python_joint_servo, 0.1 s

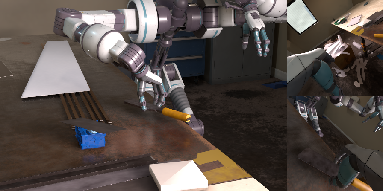R joints -39 118 65 91 135 -78 -94, 690 -358 833, 1 0 -100, -38 93 0, 48, tips 21 23 153, 30 92 154, 5 89 154. L joints 133 53 -75 129 70 -93 73, 651 139 1022, 0 0 -100, -100 0 0, 119, tips 21 14 152, 30 -130 154, 6 -130 154. Torso joints 282. Camera 2445 -1016 1469, -90 32 -30, 34 94 0
right.servo_j([-0.678, 2.056, 1.137, 1.588, 2.350, -1.356, -1.640])
right.gripper.move(0.048)
right.move_thumb(0.021, 0.023, 0.153)
right.move_index(0.030, 0.092, 0.154)
right.move_middle(0.005, 0.089, 0.154)
left.servo_j([2.315, 0.923, -1.308, 2.243, 1.220, -1.631, 1.267])
left.gripper.move(0.119)
left.move_thumb(0.021, 0.014, 0.152)
left.move_index(0.030, -0.130, 0.154)
left.move_middle(0.006, -0.130, 0.154)
torso.move(0.282)

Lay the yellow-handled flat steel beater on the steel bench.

right.servo_j([-0.675, 2.065, 1.136, 1.567, 2.355, -1.296, -1.579])
right.gripper.move(0.033)
right.move_thumb(0.024, 0.060, 0.143)
right.move_index(0.030, 0.068, 0.148)
right.move_middle(0.006, 0.076, 0.150)
left.servo_j([2.315, 0.924, -1.308, 2.245, 1.221, -1.631, 1.267])
